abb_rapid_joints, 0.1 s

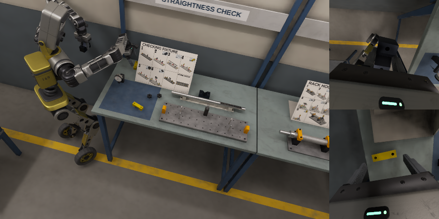R joints 104 8 -116 66 -87 78 -78, 580 -92 64, 24 -25 -94, -72 -69 0, 102. L joints 126 42 -103 130 -62 83 -69, 295 125 165, 0 0 -100, 48 -88 0, 40. Torso joints 372. Base. Camera -215 -1346 1348, 43 44 -79, 79 -61 8
T_ROB_R: MoveAbsJ [103.8,8.3,-115.9,65.8,-87.4,78.2,-77.9], vmax, fine, tool0;
T_ROB_R: g_MoveTo 102.0;
T_ROB_L: MoveAbsJ [126.2,42.2,-103.0,129.9,-62.0,82.8,-68.7], vmax, fine, tool0;
T_ROB_L: g_MoveTo 39.9;
Set_torso [371.7];
Set_base [0.0,0.0,0.0];

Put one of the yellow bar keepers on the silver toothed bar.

T_ROB_R: MoveAbsJ [102.8,8.4,-116.4,65.4,-88.1,77.2,-77.9], vmax, fine, tool0;
T_ROB_R: g_MoveTo 100.0;
T_ROB_L: MoveAbsJ [126.4,42.2,-102.7,129.8,-61.6,83.1,-68.8], vmax, fine, tool0;
T_ROB_L: g_MoveTo 29.8;
